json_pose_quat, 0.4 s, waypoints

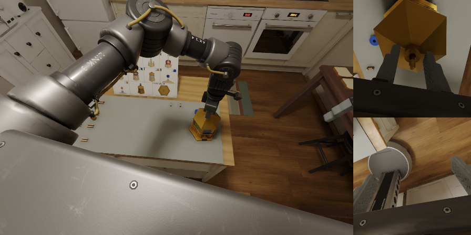R 403 -378 433, 0 0 -100, 0 -100 0, 110. L 502 -35 193, 0 0 -100, -99 12 0, 36. Base. Head 15 59. Camera 116 17 750, 49 13 -86, 26 -97 0
{"right": {"position": [0.403, -0.378, 0.433], "rotation": [0.000, 1.000, 0.000, 0.000], "gripper": 0.110}, "left": {"position": [0.502, -0.035, 0.193], "rotation": [0.002, 0.662, -0.750, 0.000], "gripper": 0.036}, "base": [0.000, 0.000, 0.000], "head": [0.260, 1.033]}

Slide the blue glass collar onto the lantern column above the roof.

{"left": {"position": [0.502, -0.034, 0.203], "rotation": [0.002, 0.662, -0.750, -0.001], "gripper": 0.040}, "head": [0.258, 1.033]}
